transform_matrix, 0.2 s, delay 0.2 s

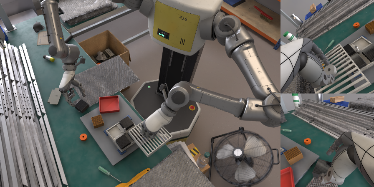R 576 -265 70, 5 54 -84, 100 -10 0, 37, tips 13 14 134, 16 88 136, 7 47 80, -11 44 71. L 577 139 141, 0 0 -100, -93 37 0, 16, tips 15 -27 134, 17 -71 135, 7 -48 68, -11 -47 60. Base. Camera 977 303 1026, -51 -28 -82, -51 86 2
right matrix: 0.080 0.995 0.051 0.576 0.838 -0.095 0.537 -0.265 0.539 0.000 -0.842 0.070; gripper: 0.037; thumb: 0.013 0.014 0.134; index: 0.016 0.088 0.136; middle: 0.007 0.047 0.080; ring: -0.011 0.044 0.071
left matrix: -0.374 -0.928 -0.001 0.577 -0.928 0.374 -0.004 0.139 0.005 0.000 -1.000 0.141; gripper: 0.016; thumb: 0.015 -0.027 0.134; index: 0.017 -0.071 0.135; middle: 0.007 -0.048 0.068; ring: -0.011 -0.047 0.060
base: 0.000 0.000 0.000

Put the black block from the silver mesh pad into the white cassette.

right matrix: 0.080 0.995 0.053 0.577 0.838 -0.096 0.537 -0.257 0.540 0.002 -0.842 0.040; middle: 0.007 0.047 0.079
left gripper: 0.001; thumb: 0.013 -0.045 0.129; index: 0.020 -0.054 0.130; ring: -0.011 -0.046 0.061
